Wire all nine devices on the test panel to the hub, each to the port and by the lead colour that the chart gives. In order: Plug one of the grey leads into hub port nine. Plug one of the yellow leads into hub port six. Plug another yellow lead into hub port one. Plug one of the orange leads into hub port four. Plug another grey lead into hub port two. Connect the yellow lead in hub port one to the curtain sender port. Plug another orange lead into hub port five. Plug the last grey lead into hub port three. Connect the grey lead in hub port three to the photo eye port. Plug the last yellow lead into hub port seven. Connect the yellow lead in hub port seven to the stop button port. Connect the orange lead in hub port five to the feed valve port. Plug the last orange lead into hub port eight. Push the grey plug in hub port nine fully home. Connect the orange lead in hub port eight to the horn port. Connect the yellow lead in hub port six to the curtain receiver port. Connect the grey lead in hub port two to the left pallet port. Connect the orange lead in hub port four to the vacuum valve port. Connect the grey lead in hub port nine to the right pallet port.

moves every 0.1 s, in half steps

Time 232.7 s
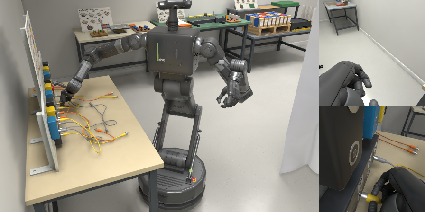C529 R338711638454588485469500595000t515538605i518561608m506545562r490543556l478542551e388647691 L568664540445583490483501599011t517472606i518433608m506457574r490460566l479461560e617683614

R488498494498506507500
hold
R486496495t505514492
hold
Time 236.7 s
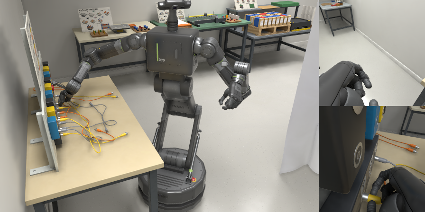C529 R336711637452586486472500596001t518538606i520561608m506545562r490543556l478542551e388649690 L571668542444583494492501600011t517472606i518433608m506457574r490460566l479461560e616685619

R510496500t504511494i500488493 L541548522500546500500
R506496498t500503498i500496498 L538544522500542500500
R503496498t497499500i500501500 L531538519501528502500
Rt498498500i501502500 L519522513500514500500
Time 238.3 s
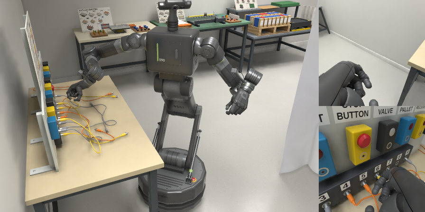C529 R371687603473585454414499551012t517528607i518566608m506544574r490541565l479539559e386645687 L579677548445583509518501598011t517472606i518433608m506457574r490460566l479461560e618685628

R566448424497438500500r500499501
R569440432497436500500
R574434439496438501500
R580430447496446501500e495488484
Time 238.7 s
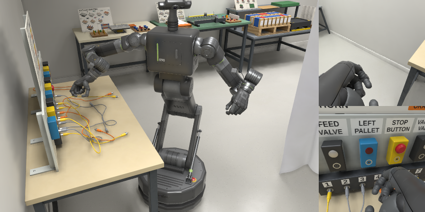C529 R385676591492584446401499514012t517528607i518566608m506544574r490540566l479539559e385643686 L579677548445583509518501598011t517472606i518433608m506457574r490460566l479461560e618685628

R582430450497458500500e496506464
R568444458499474498500
R550462466
R523480481
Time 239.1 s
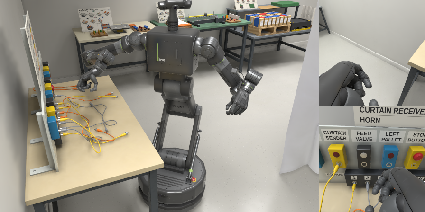C529 R401663582504583444400500493012t518528607i518566608m506544574r490540566l479539559e385646676 L579677548445583509518501598011t517472606i518433608m506457574r490460566l479461560e618685628

R509492491500498500500
hold
hold
hold
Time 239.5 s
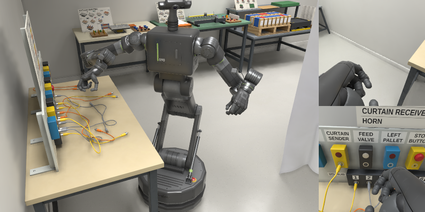C529 R401663582504583445400500492012t518528607i518566608m506544574r490540566l479539559e386647674 L579677548445583509518501598011t517472606i518433608m506457574r490460566l479461560e618685628

hold
R498502497 L498500497
hold
hold
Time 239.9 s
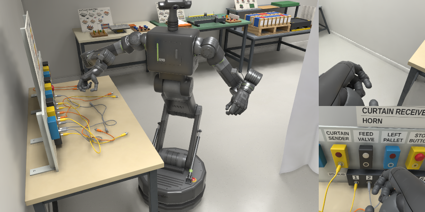C529 R401663582504583444400500492012t518528607i518566608m506544574r490540566l479539559e386647674 L578677548445583509518501598011t517472606i518433608m506457574r490460566l479461560e618685628

hold
hold
B500500498
B500501493
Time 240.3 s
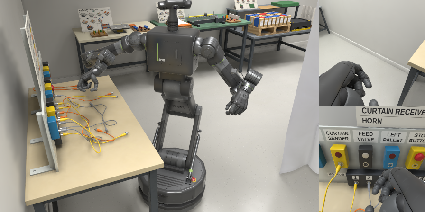C529 R401663582504583444400500493012t518528607i518566608m506544574r490540566l479539559e386647675 L578677548445583509518501598011t517472606i518433608m506457574r490460566l479461560e618685628

B500503485
B500504477
B500505470
L500500497 B500507463
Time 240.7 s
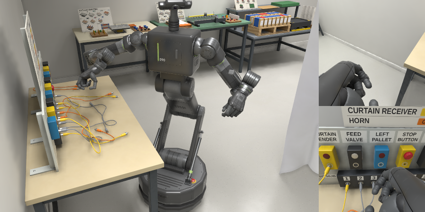C529 R397663590500583444400500500012t518528607i518566608m506544574r490540566l479539559e388647682 L572677543446583513525501597011t517472606i518433608m506457574r490460566l479461560e617685622

B500508456
B500509450
B500510444
B501511437
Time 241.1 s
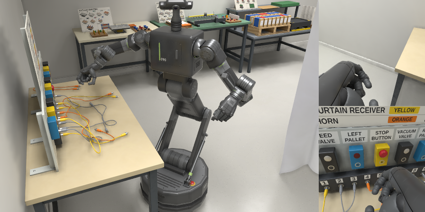C529 R392663607491583445401500515012t518528607i518566608m506544574r490540566l479539559e397647698 L558677534448583521539501592011t517472606i518433608m506457574r490460566l479461560e615685606

B501512432
R499500498 L499500498502500499500 B501513428
B500514424
B501514420
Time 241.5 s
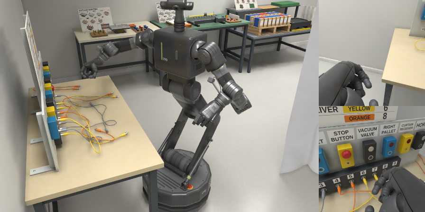C529 R390663632480583448407500535012t518528607i518566608m506544574r490540566l479539559e413647720 L536677526454583532558500581011t517472606i518433608m506457574r490460566l479461560e607685584

B501514418
L499498498 B501515415
B501515413
B501516412
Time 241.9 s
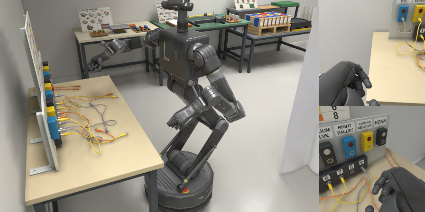C529 R393663661468583454418500557012t518528607i518566608m506544574r490540566l479539559e436647740 L509677522464583542576500565011t517472606i518433608m506457574r490460566l479461560e592685562

B501516413
B501516411
B501515414
B501515415
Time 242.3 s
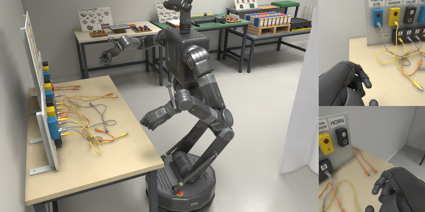C529 R404663689457583464435500576012t517528607i518566608m506544574r490540566l479539559e466647755 L481677525475583550590500543011t517472606i518433608m506457574r490460566l479461560e572685543

B501514418
B501514420
B500513424
B500513428
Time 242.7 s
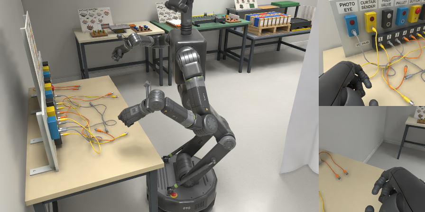C529 R419663711450583475454500589012t518528607i518566608m506544574r490540566l479539559e495647761 L458677534487583554598500522011t517472606i518433608m506457574r490460566l479461560e550685530

B500511434
B501511439
B501510445
B500509450
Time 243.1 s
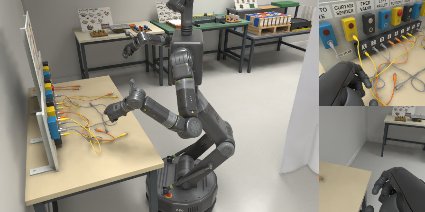C529 R434663725447583483470500595012t518528607i518566608m506544574r490540566l479539559e519647762 L441677544497583556600500505011t517472606i518433608m506457574r490460566l479461560e530685525

B500507458
B500506464
B500505472
B500504479
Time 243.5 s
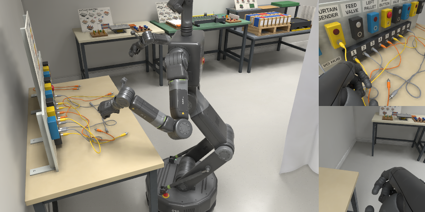C529 R444663732445583489479500598012t518528607i518566608m506544574r490540566l479539559e533647760 L433677551502583556600500495011t517472606i518433608m506457574r490460566l479461560e519685523

B500503486
hold
hold
hold
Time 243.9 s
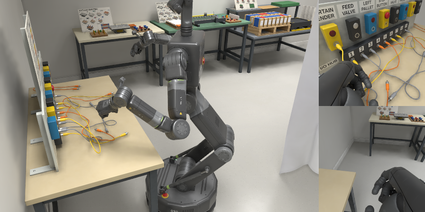C529 R445663733445583490481500598012t517528607i518566608m506544574r490540566l479539559e536647759 L432677553503583556600500493011t517472606i518433608m506457574r490460566l479461560e516685523

hold
hold
hold
hold
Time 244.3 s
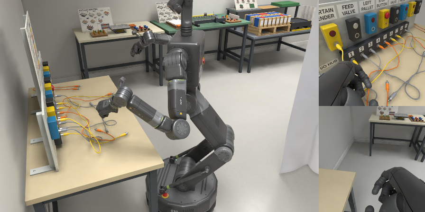C529 R445663733445583490481500598012t518528607i518566608m506544574r490540566l479539559e536647759 L432677553503583556600500494011t517472606i518433608m506457574r490460566l479461560e516685523

hold
hold
hold
hold
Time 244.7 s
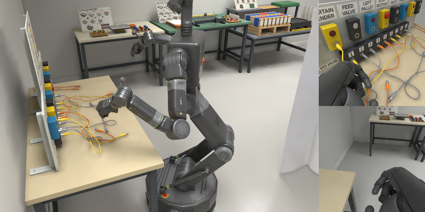C529 R445663733445583490481500598012t518528607i518566608m506544574r490540566l479539559e536647759 L432677553503583556600500494011t517472606i518433608m506457574r490460566l479461560e516685523

hold
hold
hold
L504516512500504500500
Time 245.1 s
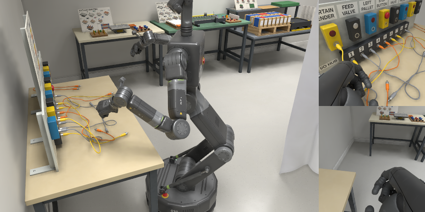C529 R445663733445583490481500598012t518528607i518566608m506544574r490540566l479539559e536647759 L432677553503583556600501493011t517472606i518433608m506457574r490460566l479461560e516685523

L509534526500510500500
L515550534500528500500
L516558535500544500500
L514564529500554500500
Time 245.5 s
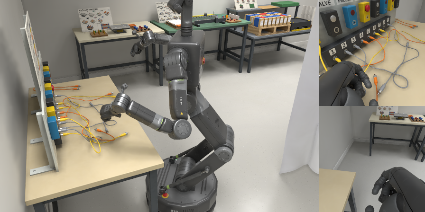C529 R445663733445583490481500598012t518528607i518566608m506544574r490540566l479539559e536647759 L436688560516583554596501471011t517472606i518433608m506457574r490460566l479461560e518686525

L510564525500556500500
L507566512499556498500
L505568504499556498500
L504570499500552500500
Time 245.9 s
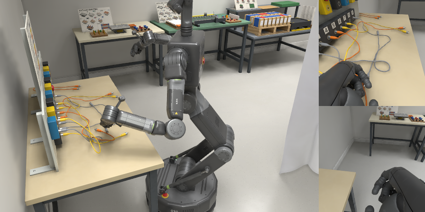C529 R445663733445583490481500598012t518528607i518566608m506544574r490540566l479539559e536647759 L438702562537583542576500435011t517472606i518433608m506457574r490460566l479461560e512684522

L506572501500546500500
L508562504500530500500
L508546504498514501500
L505524504
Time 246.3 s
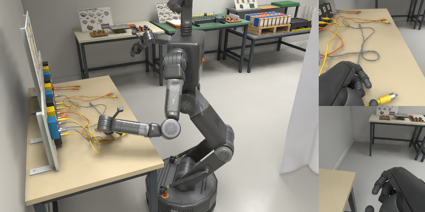C529 R445663733445583490481500598012t518528607i518566608m506544574r490540566l479539559e536647759 L440714562544583535563500422011t517472606i518433608m506457574r490460566l479461560e508684523

hold
hold
hold
hold
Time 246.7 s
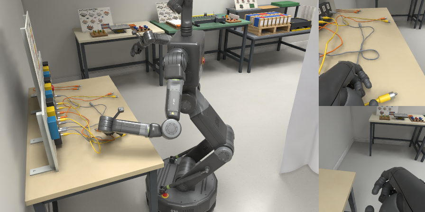C529 R445663733445583490481500598012t518528607i518566608m506544574r490540566l479539559e536647759 L440715562543583535563500422011t517472606i518433608m506457574r490460566l479461560e508684523

hold
hold
hold
hold
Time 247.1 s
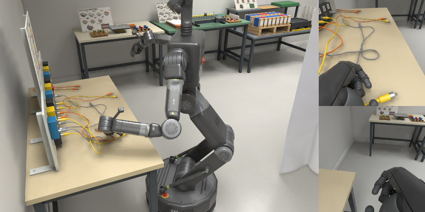C529 R445663733445583490481500598012t518528607i518566608m506544574r490540566l479539559e536647759 L440714562543583535563500422011t517472606i518433608m506457574r490460566l479461560e508684523

hold
hold
hold
hold
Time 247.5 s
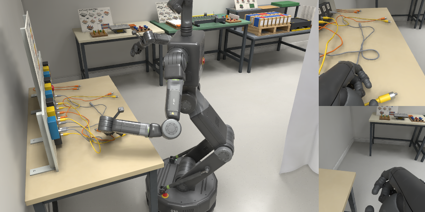C529 R445663733445583490481500598012t518528607i518566608m506544574r490540566l479539559e536647759 L440714562543583535563500422011t517472606i518433608m506457574r490460566l479461560e508684523

hold
hold
hold
hold
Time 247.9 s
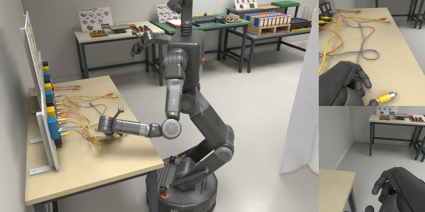C529 R445663733445583490481500598012t518528607i518566608m506544574r490540566l479539559e536647759 L440714562543583535563500422011t517472606i518433608m506457574r490460566l479461560e508684523

hold
hold
hold
hold
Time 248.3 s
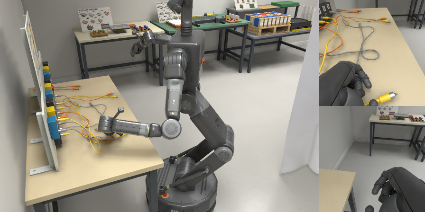C529 R445663733445583490481500598012t518528607i518566608m506544574r490540566l479539559e536647759 L440714562543583535563500422011t517472606i518433608m506457574r490460566l479461560e508684523

L510508507e510510510
L521516515502498499500
L523524518
L519526516
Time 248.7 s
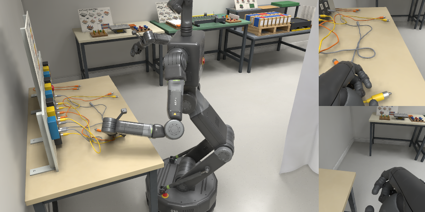C529 R445663733445583490481500598012t518528607i518566608m506544574r490540566l479539559e536647759 L444718565543583536564500423011t517472606i518433608m506457574r490460566l479461560e512687525

L513528511
L508526507
L503520500
L500512500
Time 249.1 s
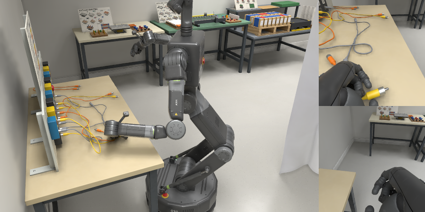C529 R445663733445583490481500598012t518528607i518566608m506544574r490540566l479539559e536647759 L445723566543583536564500423011t517472606i518433608m506457574r490460566l479461560e514688527

L500506500
hold
hold
Lt501498500i500503500
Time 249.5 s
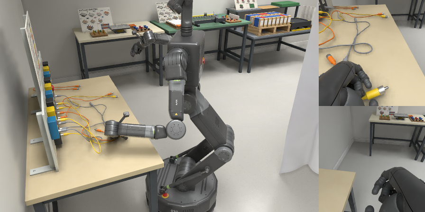C529 R445663733445583490481500598012t518528607i518566608m506544574r490540566l479539559e536647759 L445723566543583535564500423011t517472606i518433608m506457574r490460566l479461559e514688527

Lt500495500i500505500
Li500505500
Lt500497500i501505500
Li500505500
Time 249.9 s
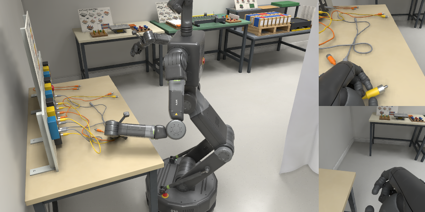C529 R445663733445583490481500598012t518528607i518566608m506544574r490540566l479539559e536647759 L445723566543583535564500423004t517467606i518439608m506457574r490460566l479461559e514688527

Lt500499500i500505500
Lt501499499i501504498
Lt501491495i502510494m500499498r500500498l500500498
Lt502484492i503516491m501500497r500500497
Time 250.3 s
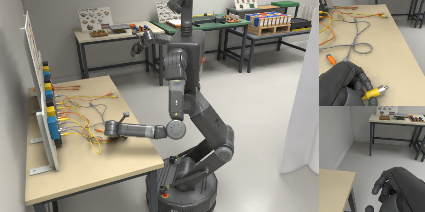C529 R445663733445583490481500598012t518528607i518566608m506544574r490540566l479539559e536647759 L445723566543583535564500423002t518467606i519442607m506457572r490460565l479461558e514688527

Lt502483491i503516491m501500497r500500497l501500497
Lm500500497r500500497
Lt502483491m500500497r500500497l501499498
Li503515491m500500497l500500498
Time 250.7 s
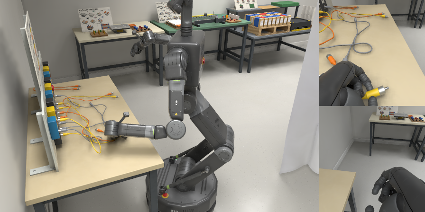C529 R445663733445583490481500598012t518528607i518566608m506544574r490540566l479539559e536647759 L445723566543583535564500423001t517466606i519443607m506457568r490460561l479460555e514688527

Lm500500497r500500497l500500498
hold
L500498500m500500497r500499497l500499498
L500480500
L500456503500498500500
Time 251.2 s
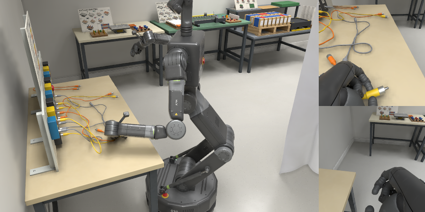C529 R445663733445583490481500598012t518528607i518566608m506544574r490540566l479539559e536647759 L446722566543583536564500423001t517466606i519443607m507457565r490459558l479459553e514688526

L500426507499492498500i503516491m500499498r500499498l500499498
L502406516498482497500
L498398531494468495500
L490406544492456493500m500499500r499499499e502502503
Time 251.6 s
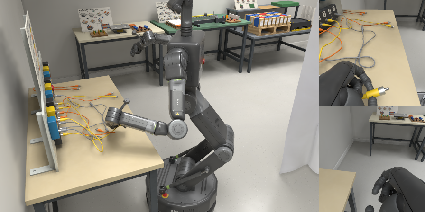C529 R445663733445583490481500598012t518528607i518566608m506544574r490540566l479539559e536647759 L445704569540583539573497432001t517466606i519443608m507456563r490458556l478458551e516686524

L479430550491450491500e492510513
L466452552492446489500e483514520
L459474552492446489500e472514523
L456486552493444488500e465518530
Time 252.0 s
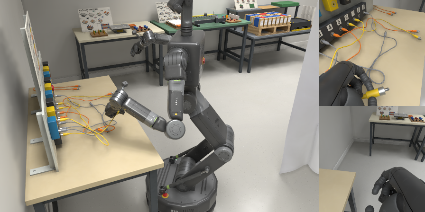C529 R445663733445583490481500598012t518528607i518566608m506544574r490540566l479539559e536647759 L439694580530584546592488463001t516466606i519443608m507455563r490458556l478458551e512688527

L454494549495444486500e461522538
L451500548495446486500
L448504548496446488500
L449508545498446487500
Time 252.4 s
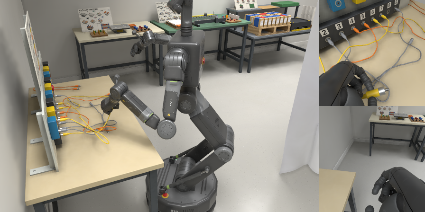C529 R445663733445583490481500598012t518528607i518566608m506544574r490540566l479539559e536647759 L428694590518583553597478502001t516466606i519443608m507455563r490458556l478458551e503692536

L450510544498444487500
L450510544499444486500
L451510541501446487500
L448512541502446486500
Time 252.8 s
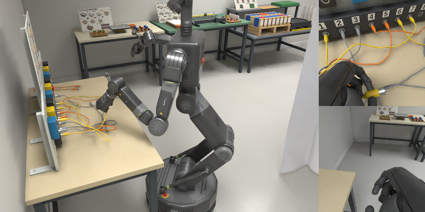C529 R445663733445583490481500598012t518528607i518566608m506544574r490540566l479539559e535647759 L417696599504582557587468538001t516466606i519443608m507455563r490458556l478458551e493696550

L448512541503446488500
L447512539503446488500e458498568
L448510538506446488500e451488545
L445510537507446490500e445480533
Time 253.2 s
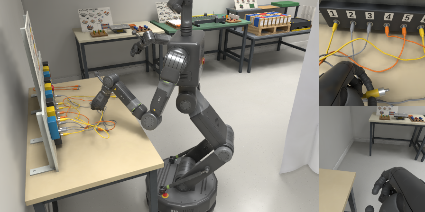C529 R445664733445583490481500598012t518528607i518566608m506544574r490540566l479539559e536647759 L406698607489580559563459567001t516466606i519443608m507455563r490458556l478458551e483695564

L445508537507446490500e442476530
L444506536510444490500e442470532
L442500532511444492500e442466532
L441498531511444492500e442462535
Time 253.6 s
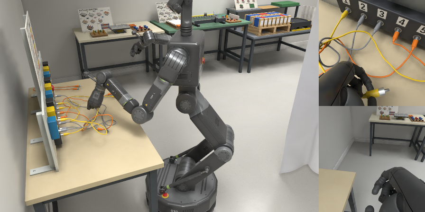C529 R445663733445583490481500598012t518528607i518566608m506544574r490540566l479539559e536647759 L393700615472578556530451582001t516466606i519443608m507455563r490458556l478458551e471689570

L440492526512446493500e440458534
L439486522514446495500e442454532
L436476514513444498500e444450536
L435466510513446498500e450446547
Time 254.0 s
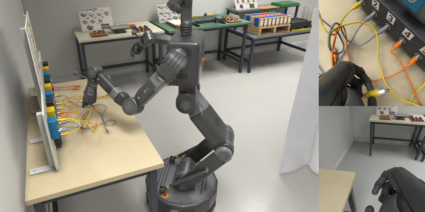C529 R445664733445583490481500598012t518528607i518566608m506544574r490540566l479539559e536647759 L381698619456575550499444583001t516466606i519443608m507455563r489458556l478458551e459680577

L428452500513448498500e449440552
L421442491512452499500e448430548
L417440478510462500500e448422533
L423444469506476501500
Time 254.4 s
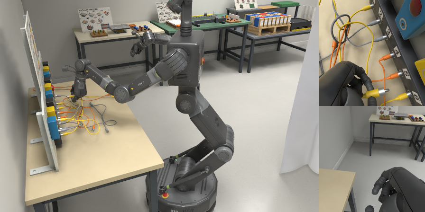C529 R445664733445583490481500598012t518528607i518566608m506544574r490540566l479539559e535647759 L363687617440571537469437571001t516466606i519443608m507455563r489458556l478458551e448666586

L438460469504488502500
L455478476
L478492487
hold
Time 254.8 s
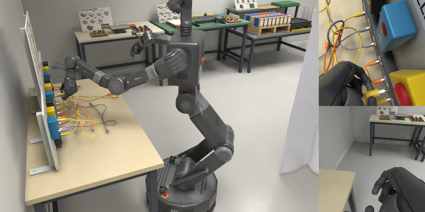C529 R445664733445583490481500598012t518528607i518566608m506544574r490540566l479539559e536647759 L353682613438570535465436568001t516466606i519443608m507455563r489458556l478458551e443656587

hold
hold
hold
hold
L502498496
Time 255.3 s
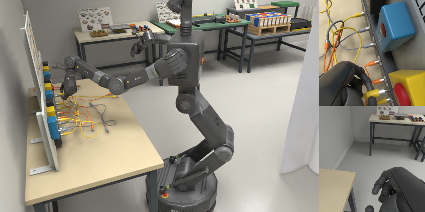C529 R445664733445583490481500598012t518528607i518566608m506544574r490540566l479539559e536647759 L353682613438570535466436569001t516466606i519443608m507455563r489458556l478458551e443656587

hold
hold
L503496498
hold
hold
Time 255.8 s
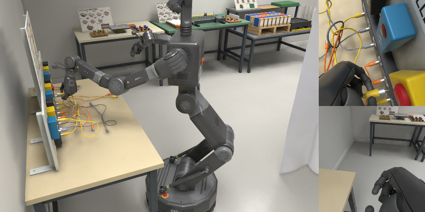C529 R445664733445583490481500598012t518528607i518566608m506544574r490540566l479539559e536647759 L353681612438570535466436569001t516466606i519443608m507455563r489458556l478458551e443656587

hold
hold
hold
L500498497500498500500
hold
L502498499
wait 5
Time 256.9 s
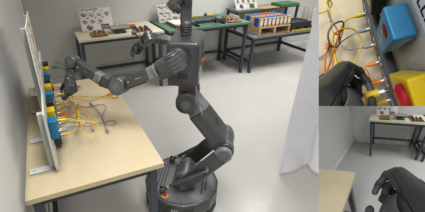C529 R445664733445583490481500598012t518528607i518566608m506544574r490540566l479539559e536647759 L353682612438570534465436568001t516466606i519443608m507455563r489458556l478458551e443656587

L498498497503498490500
L493496498507496482500
L489494498507496482500
L490496497505498486500
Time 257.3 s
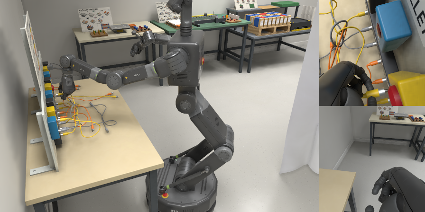C529 R445664733445583490481500598012t518528607i518566608m506544574r490540566l479539559e536647759 L352682612444575536458437566001t516466606i519443608m507455563r489458556l478458551e440649589

L491496494
L492496493
L494498495
L494498495500498503500
